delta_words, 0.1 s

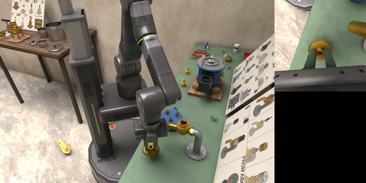R 12 641 489, 0 100 0, 100 0 10, 21. Base. Camera 1459, -4 61 79, 100 6 0

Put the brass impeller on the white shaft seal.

R right 5 up 53 away 10 ccw 2 close 11 B500500500
